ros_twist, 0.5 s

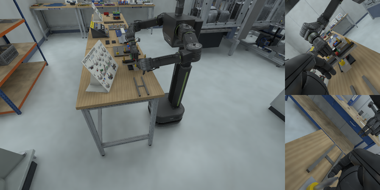R 445 113 1034, -1 1 -100, -14 99 1, 6, tips 10 26 104, 14 53 105, 6 37 60, -8 35 53, -18 33 48. L 445 355 1070, 0 -34 -94, -1 94 -34, 52, tips 13 -7 105, 20 -71 106, 6 -72 105, -9 -34 55, -18 -33 50. Base. Camera 655 1177 1595, -19 -71 -67, -97 23 2

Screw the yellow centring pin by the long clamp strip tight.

right_twist: {linear: {x: 0.000, y: 0.000, z: 0.000}, angular: {x: 0.00, y: 0.00, z: 0.00}}
right_gripper: {position: 0.000}
right_thumb: {thumb_x: -0.005, thumb_y: 0.023, thumb_z: -0.001}
right_index: {index_x: 0.009, index_y: -0.022, index_z: -0.003}
right_middle: {middle_x: 0.000, middle_y: 0.000, middle_z: 0.004}
right_ring: {ring_x: 0.000, ring_y: 0.000, ring_z: 0.003}
right_little: {little_x: 0.000, little_y: 0.000, little_z: 0.002}
left_twist: {linear: {x: 0.000, y: 0.000, z: 0.000}, angular: {x: 0.00, y: 0.00, z: 0.00}}
left_gripper: {position: 0.052}
left_thumb: {thumb_x: 0.000, thumb_y: 0.000, thumb_z: 0.000}
left_index: {index_x: 0.000, index_y: 0.000, index_z: 0.000}
left_middle: {middle_x: 0.000, middle_y: 0.000, middle_z: 0.000}
left_ring: {ring_x: 0.000, ring_y: 0.000, ring_z: 0.000}
left_little: {little_x: 0.000, little_y: 0.000, little_z: 0.000}
cmd_vel: {linear: {x: 0.000, y: 0.000}, angular: {z: 0.000}}
